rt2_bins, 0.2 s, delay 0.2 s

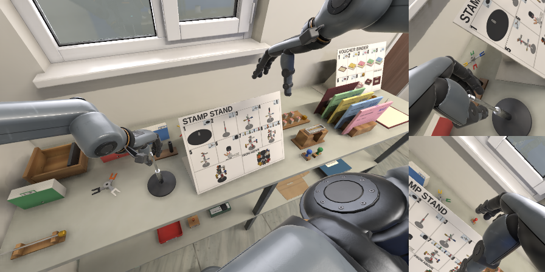R 421 -436 378, 0 0 -100, 100 0 0, 96, tips 17 -13 122, 29 106 124, 6 107 125, -18 107 121. L 495 -61 179, 0 0 -100, -66 75 0, 22, tips 17 -27 124, 25 -64 125, 6 -67 125, -13 -42 64. Base. Camera 120 -40 622, 61 -35 -72, -49 -87 0

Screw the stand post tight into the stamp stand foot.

0 128 128 128 128 128 128 0 128 128 128 128 128 128 128 128 128 128 128 128 128 128 127 128 128 132 184 128 128 128 128 128 128 128 128 128 128 128 128 128 128 128
